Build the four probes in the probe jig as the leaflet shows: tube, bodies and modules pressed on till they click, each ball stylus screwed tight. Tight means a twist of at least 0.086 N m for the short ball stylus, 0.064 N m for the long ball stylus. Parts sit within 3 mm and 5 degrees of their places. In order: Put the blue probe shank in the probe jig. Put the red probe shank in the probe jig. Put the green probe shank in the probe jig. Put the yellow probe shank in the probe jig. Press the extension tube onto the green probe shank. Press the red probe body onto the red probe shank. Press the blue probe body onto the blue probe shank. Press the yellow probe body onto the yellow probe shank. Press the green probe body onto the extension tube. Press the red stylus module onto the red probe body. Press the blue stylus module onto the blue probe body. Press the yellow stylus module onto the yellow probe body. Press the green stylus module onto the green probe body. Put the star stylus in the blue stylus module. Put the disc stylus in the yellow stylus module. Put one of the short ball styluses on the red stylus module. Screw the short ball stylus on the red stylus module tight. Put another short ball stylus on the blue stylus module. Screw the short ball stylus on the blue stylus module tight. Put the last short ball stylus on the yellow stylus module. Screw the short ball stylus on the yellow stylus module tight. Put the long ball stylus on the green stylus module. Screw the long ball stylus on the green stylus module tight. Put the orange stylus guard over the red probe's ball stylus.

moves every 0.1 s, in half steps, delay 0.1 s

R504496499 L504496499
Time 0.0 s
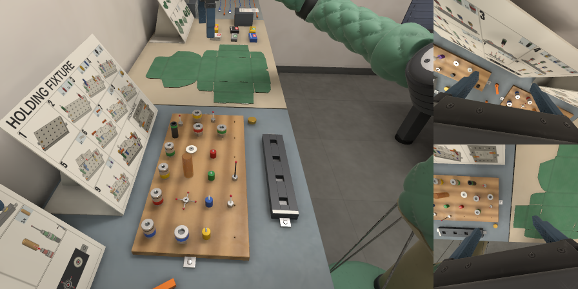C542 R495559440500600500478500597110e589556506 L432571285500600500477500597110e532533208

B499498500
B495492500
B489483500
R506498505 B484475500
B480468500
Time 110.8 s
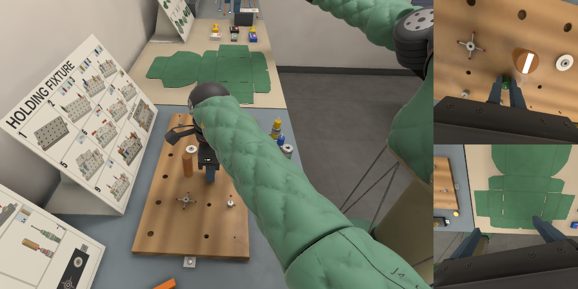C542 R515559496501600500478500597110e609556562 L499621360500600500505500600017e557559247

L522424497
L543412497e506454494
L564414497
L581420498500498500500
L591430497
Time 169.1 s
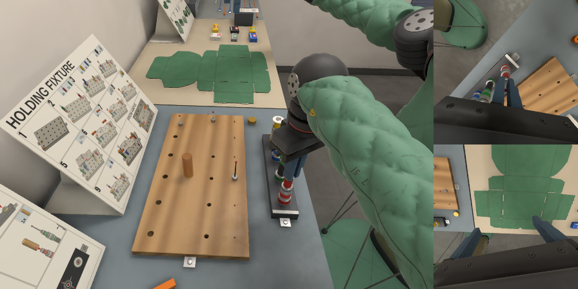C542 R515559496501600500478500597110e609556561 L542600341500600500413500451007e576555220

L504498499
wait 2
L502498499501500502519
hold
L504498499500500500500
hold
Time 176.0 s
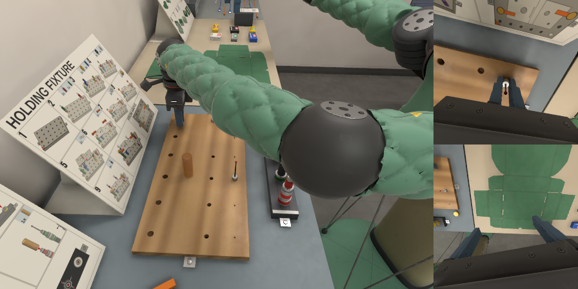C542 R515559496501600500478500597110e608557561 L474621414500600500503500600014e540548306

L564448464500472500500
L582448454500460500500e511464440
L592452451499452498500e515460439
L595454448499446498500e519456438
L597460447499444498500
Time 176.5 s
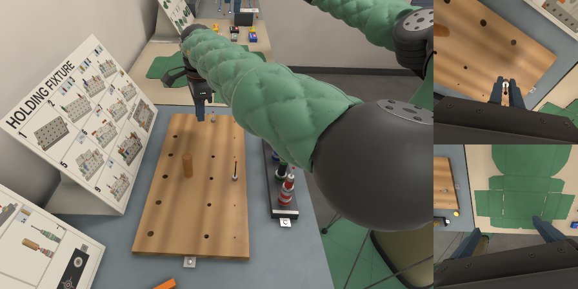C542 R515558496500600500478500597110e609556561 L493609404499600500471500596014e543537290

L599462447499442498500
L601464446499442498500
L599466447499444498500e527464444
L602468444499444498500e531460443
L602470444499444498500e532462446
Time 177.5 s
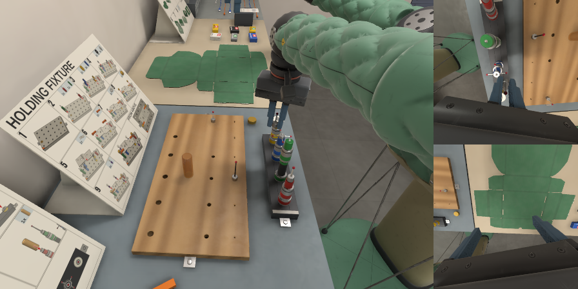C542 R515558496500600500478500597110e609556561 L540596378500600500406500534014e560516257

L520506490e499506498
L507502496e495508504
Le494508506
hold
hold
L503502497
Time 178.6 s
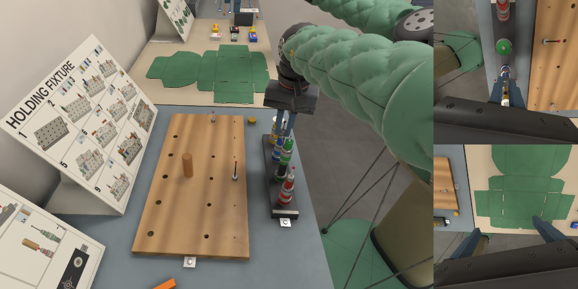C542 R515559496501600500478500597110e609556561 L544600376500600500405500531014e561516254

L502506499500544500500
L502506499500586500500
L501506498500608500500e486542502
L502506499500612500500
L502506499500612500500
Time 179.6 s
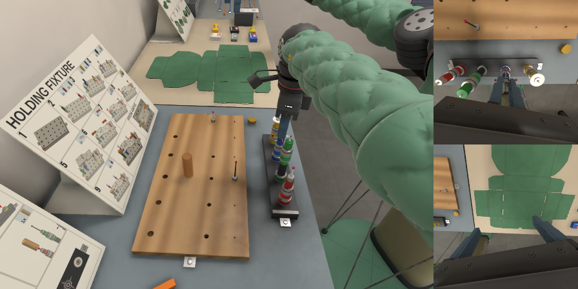C542 R515559496501600500478500597110e609556561 L544600376500600501538500593014e558530252

L504506499498614501500
L504506499500614500500e490534503
L504506499500616500500
L504506499500614500500
L504506499500614500500e491534505
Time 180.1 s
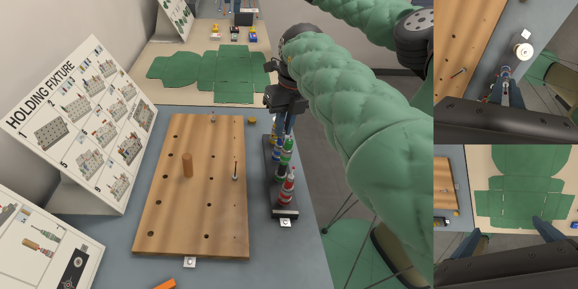C542 R515559496501600500478500597110e609556561 L544600377500600500599500515014e557536251

L503506497500612500500
L503506497500614500500e494524506
L503506497500612500500
L503506497500614500500
L503506497501612502500e494530506
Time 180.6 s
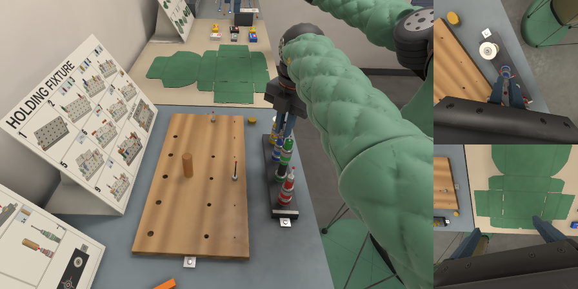C542 R515559496501600500478500597110e608556561 L544600377500600500564500424014e556541251

L503506497501614502500
L501506498500612500500e495522504
L501506498500614500500
L501506498500614500500
L501506498500612500500e495526504
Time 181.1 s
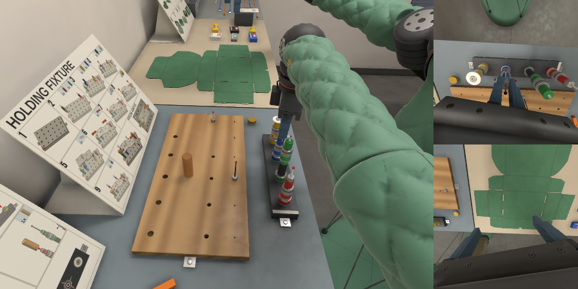C542 R515559496501600500478500597110e608557561 L544600376500600500468500405014e556546251

L501506498500614500500
L501506498500612500500
L501506498500582500500e495520506
L501504498500538500500
hold
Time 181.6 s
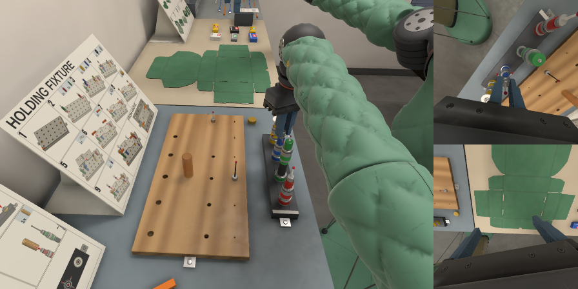C542 R515559496501600500478500597110e608557561 L544600376500600500407500463014e555550251

hold
L502506499500500500510
L502506499500500500508
hold
L503498497
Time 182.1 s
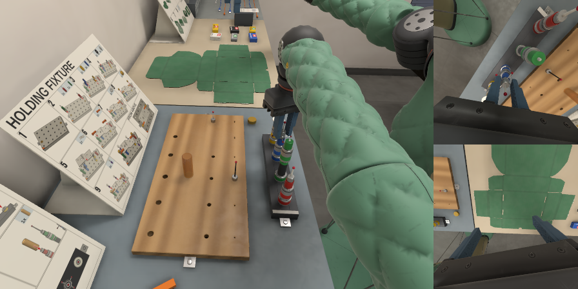C542 R515559496501600500478500597110e608557561 L544601376500600500407500464022e555551251

L503496497501498502500
L504494499501468502500
L502494501500424500500e496494507
L502494501500396500500
L502494499500388500500e498486507
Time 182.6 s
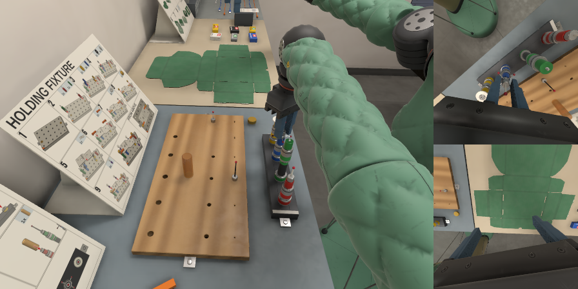C542 R515558496500600500478500597110e609556562 L544601376500600500425500433022e555550251

L501496498500388500500
L501496498500388500500e499486504
L502496499500390500500
L502496499501386502500e499484504
L504498499501388502500
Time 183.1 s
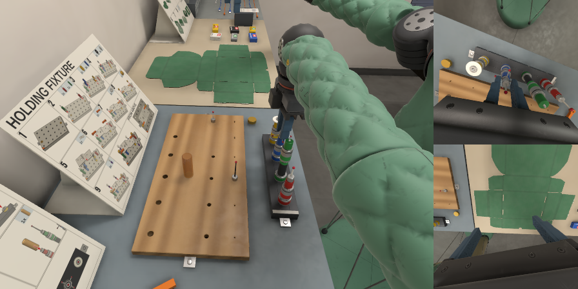C542 R515559496501600500478500597110e609556562 L544600376500600500518500402022e556545251

L503498497500386500500e500482506
L502498499500388500500
L502496499500390500500
L504498499500390500500e499484504
L503498497500388500500
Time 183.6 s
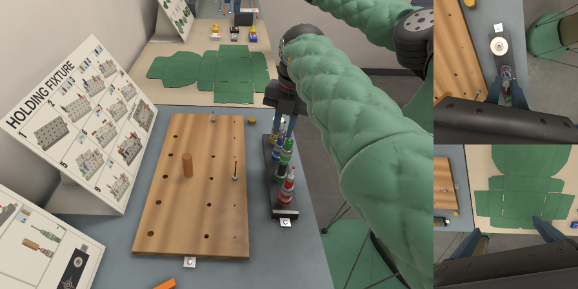C542 R515559496501600500478500597110e609556561 L544600376500600500594500465022e556540251

L501496498500388500500e500482506
L502496499502388499500
L502496499500390500500e500480506
L504498499500386500500
L502498499500386500500
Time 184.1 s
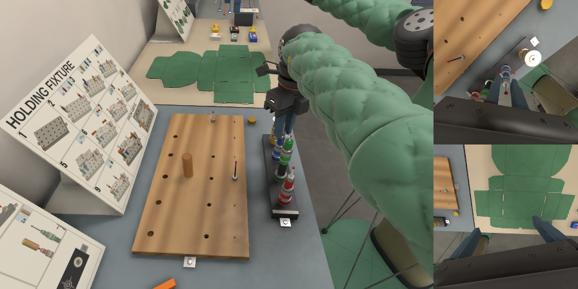C542 R515559496501600500478500597110e609556562 L544600376500600500578500562022e557534251

L504498499500386500500e500478508
L501496498501386502500
L504496499501386502500
L504498499502388499500e503476510
L502498499502388499500
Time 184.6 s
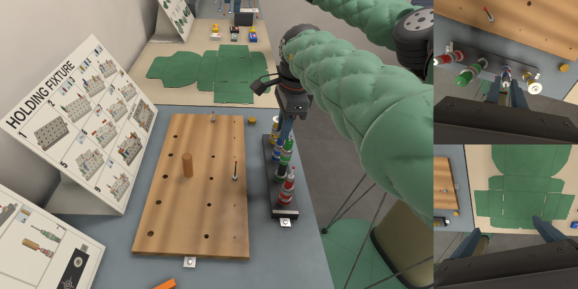C542 R515559496501600500478500597110e609556562 L544601376500600500486500599022e559527252

L501496498500390500500
L502496499500388500500e502474512
L503496497500388500500
L504498499500410500500
L502498499500450500500
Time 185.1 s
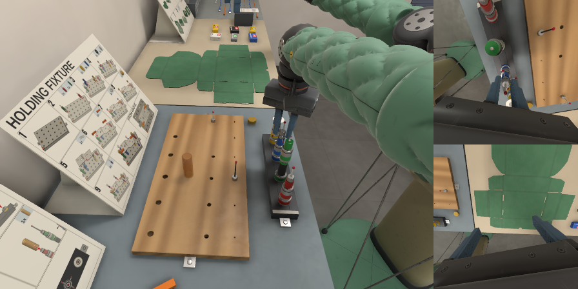C542 R515559496501600500478500597110e609556562 L544600376500600500409500541022e561518254

hold
hold
L503498497
hold
hold
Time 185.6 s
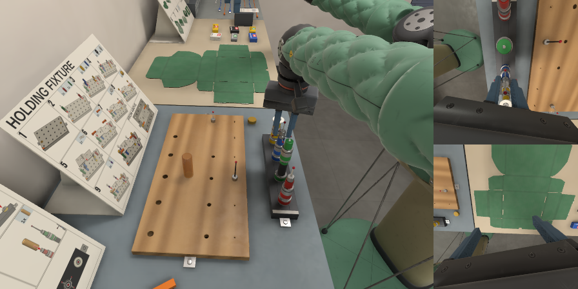C542 R515559496501600500478500597110e609556561 L544601376500600500404500529022e561516254

L504496499
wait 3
L504498499501500502479
hold
L501498498500500500500
L501498498
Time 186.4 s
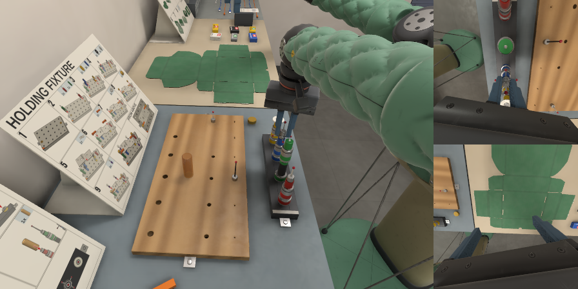C542 R515559496501600500478500597110e609556561 L544600376499600500404499529014e561516254

L502498499500520500500
L504498499500564500500e490522503
L503500497500598500500
L503500497500608500500e487538500
L502502499500610500500
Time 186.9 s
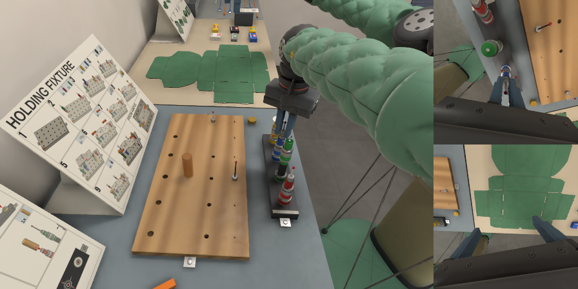C542 R515559496501600500478500597110e609556561 L544601376500600500424500565014e560520253

L502502499500612500500e487538504
L504502499500614500500
L504502499500614500500
L504502499500610500500e489532505
L504502499500614500500
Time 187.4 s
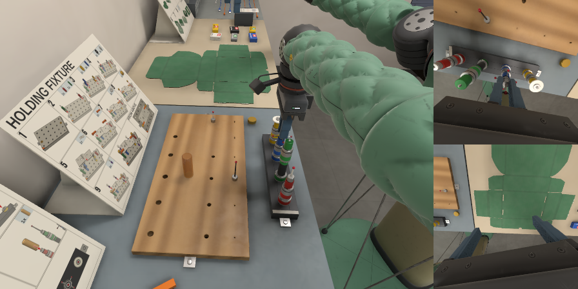C542 R515559496501600500478500597110e609556561 L544601376500600500515500599014e558528252

L504502499500612500500
L504502499500612500500e490534503
L502502499500610500500
L504502499500614500500
L504500499500614500500e492530507
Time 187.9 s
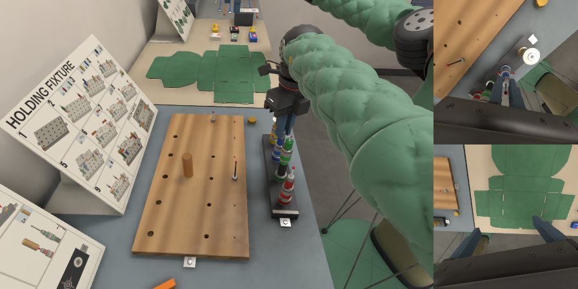C542 R515559496501600500478500597110e609556561 L544601376500600500592500538014e557535251

L504500499500610500500
L504500499500610500500e493526504
L504500499500612500500
L504500499500612500500
L504500499500614500500e494524506
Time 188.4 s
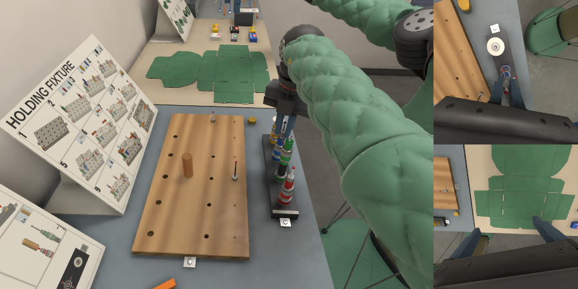C542 R515559496501600500478500597110e609556561 L544601376500600500580500440014e556541251

L504500499500612500500
L504500499500614500500
L504500499500614500500e494526506
L502500499500612500500
L502500499500612500500e495520504
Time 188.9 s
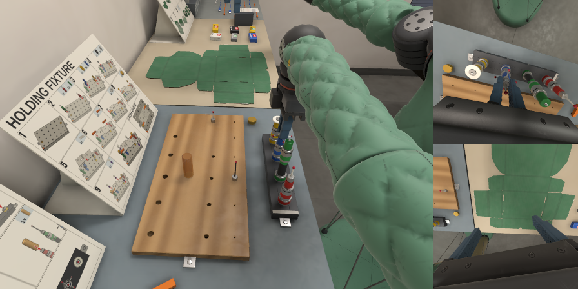C542 R515559496501600500478500597110e609556561 L544601376500600500490500401014e556546251

L504500499500612500500
L504500499500614500500
L504500499500604500500e495520506
L504500499500564500500
hold
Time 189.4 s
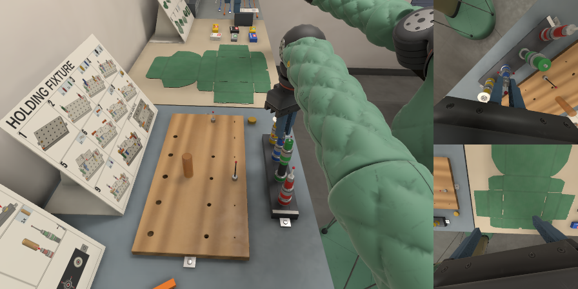C542 R515559496501600500478500597110e609557561 L544601376499600500411500455014e555550251

hold
L504500499499500498510
L502500499499500498508
hold
L504500499
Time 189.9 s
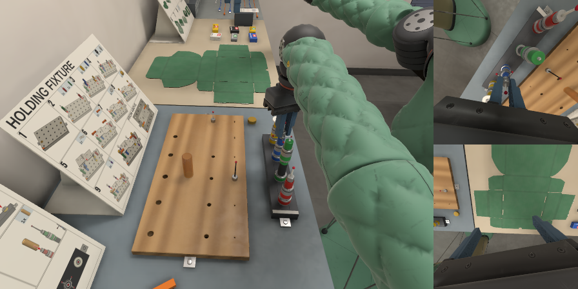C542 R515559496501600500478500597110e608557561 L544601376500600500406500465021e555550251

L504498499500498500500
L504496499500470500500
L503494497501426502500
L501494498501396502500e499492502
L502496499502388499500e499486504
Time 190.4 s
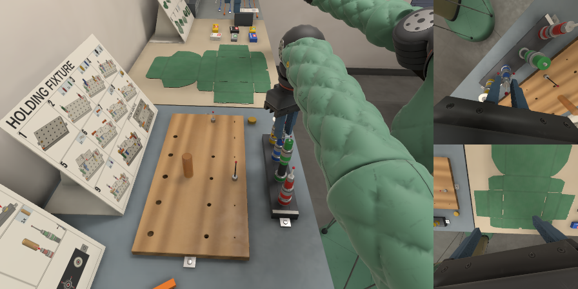C542 R515559496501600500478500597110e608557561 L544601376500600500418500443022e555549251

L502496499502390499500
L503496497500390500500
L502496499500388500500e498488507
L502498499500386500500
L502498499500390500500e499482504
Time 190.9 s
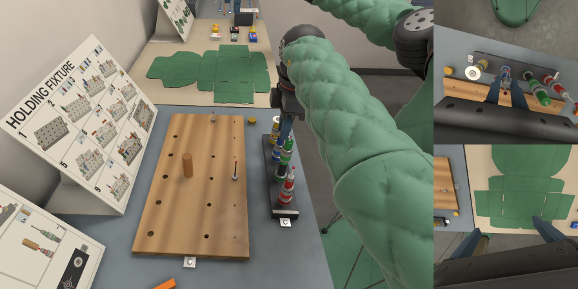C542 R515559496501600500478500597110e609556562 L544601376500600500507500400022e556545251

L503496497500388500500
L503496497500386500500
L504498499500388500500e499484509
L502498499500388500500
L502496499500388500500
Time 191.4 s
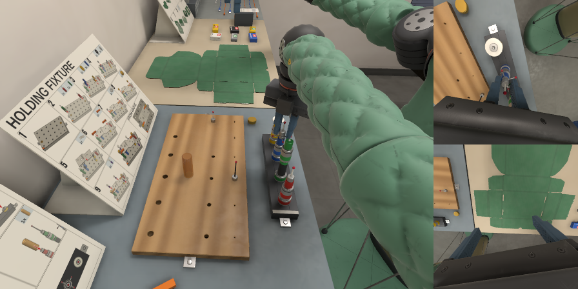C542 R515559496501600500478500597110e609556562 L544601376500600500589500454022e556540251

L502496499500388500500e499484509
L501496498500390500500
L503496497500388500500e500478508
L504498499500388500500
L504498499500388500500e500478508
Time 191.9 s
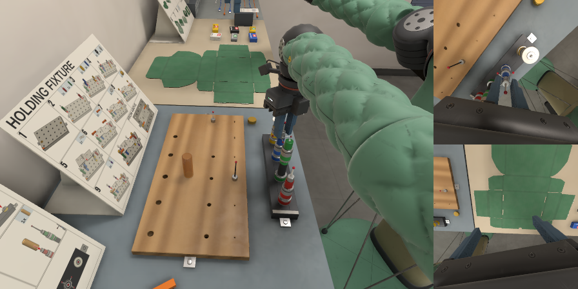C542 R515559496501600500478500597110e609556562 L544600376500600500585500553022e557533251

L502498499500386500500
L502496499501388502500e502474508
L502496499501390502500
L504496499502388499500
L504498499502388499500e503474510
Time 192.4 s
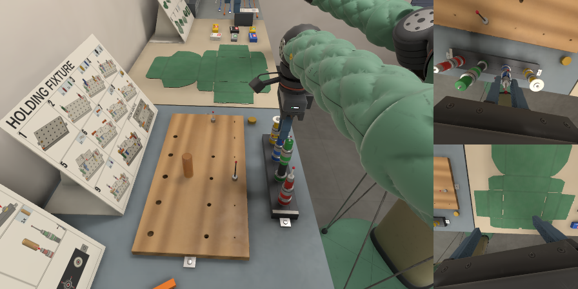C542 R515559496501600500478500597110e609556561 L544600376499600500499500600022e559526253

L501498498500388500500
L502496499500386500500
L504498499500388500500e502476512
L503498497500406500500
L501496498501448502500
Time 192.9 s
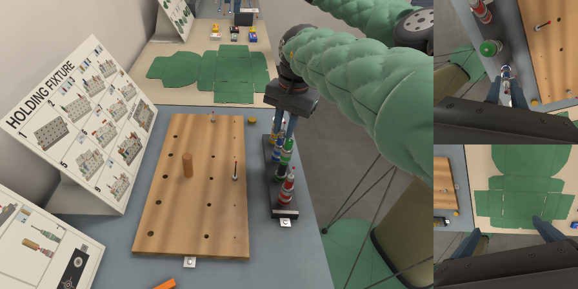C542 R515559496501600500478500597110e609556561 L544601376500600500414500550022e561518254

hold
hold
L502498499500500500500
hold
L504496499500500500479
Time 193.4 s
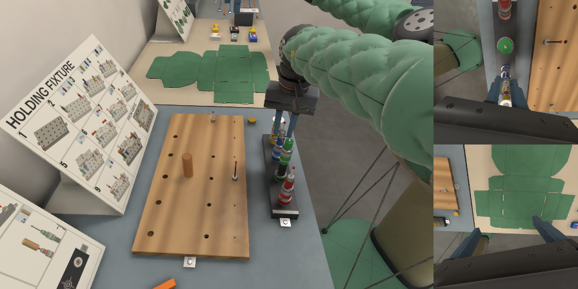C542 R515559496501600500478500597110e609556561 L544601376500600500404500529022e561516255

L503496497
hold
hold
L502498499500518500500
L502500499500560500500e489526504
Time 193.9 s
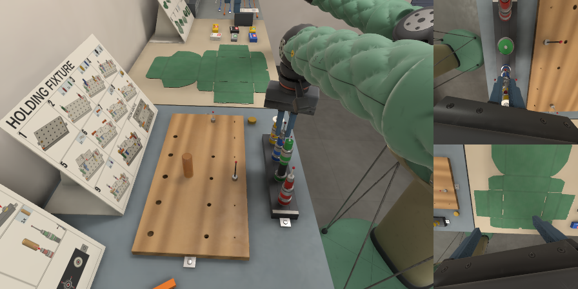C542 R515559496501600500478500597110e609556561 L544600376500600500405500530013e561516254

L502500499500596500500
L503502497500610500500e487540498
L504502499500612500500
L504502499500612500500e487538500
L504502499500614500500
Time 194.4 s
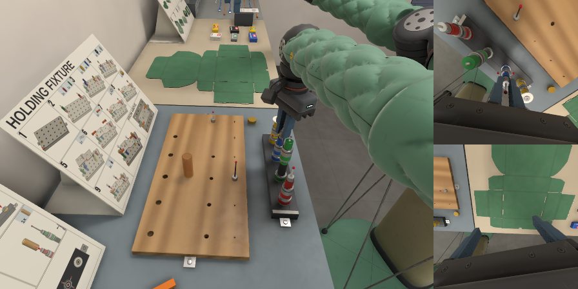C542 R515559496501600500478500597110e609556561 L544600376500600500462500593013e560522253

L502502499500614500500e488540502
L504502499500612500500
L504502499500612500500e490532503
L504502499500612500500
L502502499500612500500
